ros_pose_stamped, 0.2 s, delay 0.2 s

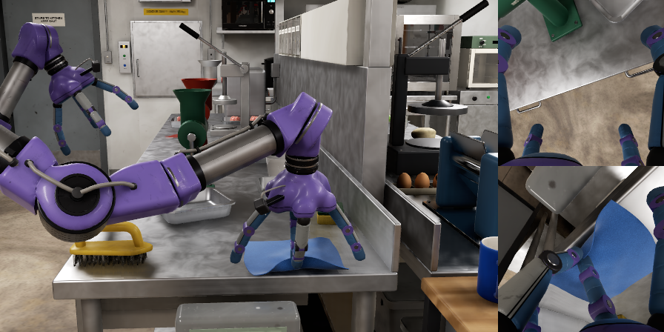R 645 -548 915, 10 13 -99, 66 74 16, 0, tips 0 -10 182, 116 0 177, -1 6 182, -122 0 175. L 629 153 1092, 46 -23 -86, -37 -93 5, 195, tips 0 110 179, 110 0 179, 0 -110 179, -110 0 179. Camera -88 -1166 1308, 68 70 -22, 71 -70 0
right_pose: {position: {x: 0.6446, y: -0.5484, z: 0.9151}, orientation: {x: 0.354, y: 0.932, z: 0.077, w: 0.025}}
right_gripper: {position: 0.0000}
right_thumb: {thumb_x: 0.0000, thumb_y: -0.0098, thumb_z: 0.1815}
right_index: {index_x: 0.1163, index_y: 0.0000, index_z: 0.1771}
right_middle: {middle_x: -0.0007, middle_y: 0.0063, middle_z: 0.1822}
right_ring: {ring_x: -0.1224, ring_y: 0.0000, ring_z: 0.1747}
left_pose: {position: {x: 0.6293, y: 0.1528, z: 1.0915}, orientation: {x: 0.947, y: -0.174, z: 0.259, w: 0.072}}
left_gripper: {position: 0.1954}
left_thumb: {thumb_x: 0.0000, thumb_y: 0.1097, thumb_z: 0.1788}
left_index: {index_x: 0.1098, index_y: 0.0000, index_z: 0.1788}
left_middle: {middle_x: 0.0001, middle_y: -0.1098, middle_z: 0.1788}
left_ring: {ring_x: -0.1098, ring_y: 0.0000, ring_z: 0.1788}

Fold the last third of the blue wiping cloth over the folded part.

right_pose: {position: {x: 0.6584, y: -0.5324, z: 0.9219}, orientation: {x: 0.356, y: 0.931, z: -0.072, w: -0.028}}
right_gripper: {position: 0.0002}
right_thumb: {thumb_x: 0.0000, thumb_y: 0.0063, thumb_z: 0.1724}
right_index: {index_x: 0.1157, index_y: 0.0000, index_z: 0.1771}
right_middle: {middle_x: -0.0005, middle_y: -0.0152, middle_z: 0.1711}
right_ring: {ring_x: -0.1220, ring_y: 0.0000, ring_z: 0.1749}
left_pose: {position: {x: 0.6293, y: 0.1527, z: 1.0915}, orientation: {x: 0.947, y: -0.174, z: 0.259, w: 0.074}}
